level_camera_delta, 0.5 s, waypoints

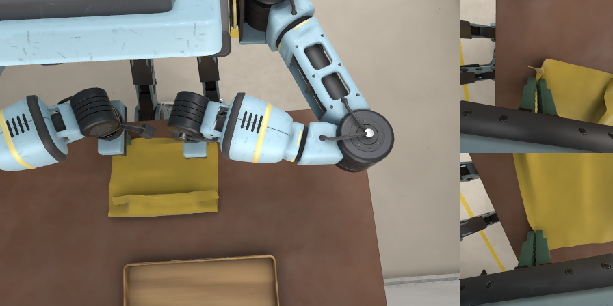R -251 879 216, 0 100 0, 5 0 -100, 2. L -77 880 210, 0 100 0, 4 0 -100, 6. Base. Camera 893, 0 98 20, 100 0 0

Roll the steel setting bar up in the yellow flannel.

R502444462500500500498 L501446466500499500495 B500500500
